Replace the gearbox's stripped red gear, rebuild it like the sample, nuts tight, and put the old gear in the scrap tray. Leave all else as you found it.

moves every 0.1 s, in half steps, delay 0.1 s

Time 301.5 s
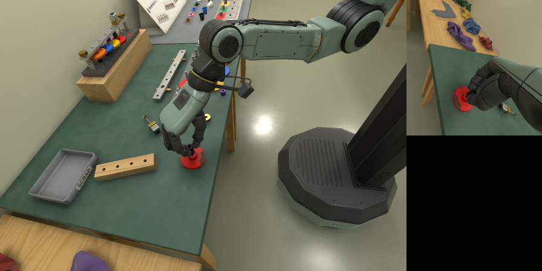C551 R474606328497600497415495448010t519541648i530570650m508570650r486549574e579568378

R500472536
R503480547
R504484553
R503486554t501504499m500497499r500500499
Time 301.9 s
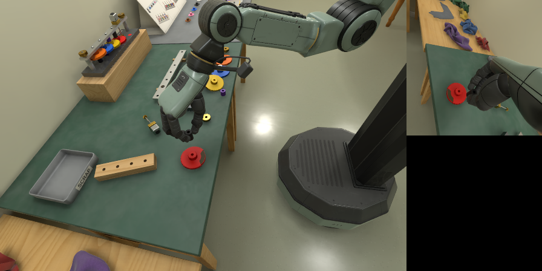C551 R474600337497600497415495448010t519541648i530570650m508570650r486549574e579569381

R501488553
R502490556t501505499
R503490557r500501499
R502488556
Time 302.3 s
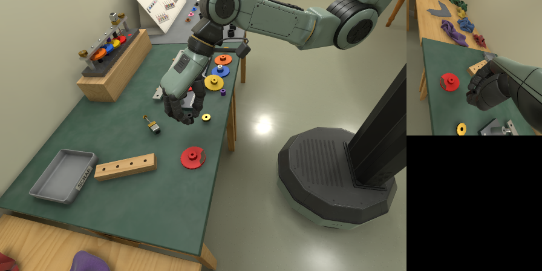C551 R475598349497600497415495447010t520541648i530570650m508570650r486549573e580570385

R503488554
R501488553
R502490552
R500488552
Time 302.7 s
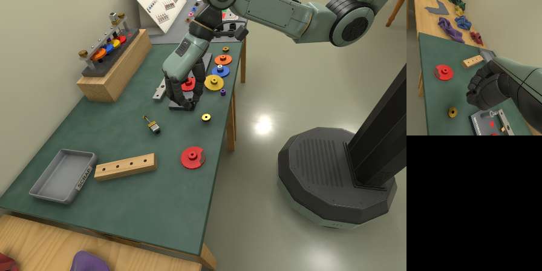C551 R476595361497600497415495448010t520541648i530570650m508570650r486550572e581570390

R497488553
R496490554
R498496558
R495498559
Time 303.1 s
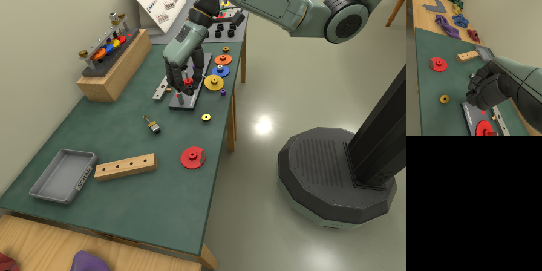C551 R475593373497600497415495447010t520541648i530570650m508570650r486550572e580570394

R493498558
R495498556
R496498554
R494496553
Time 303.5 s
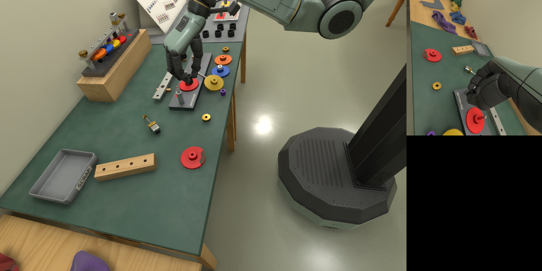C551 R474592386497600497415496447010t520541648i530570650m508570650r486550572e579569399

R493496555
R488498554
R481500552
R480500542
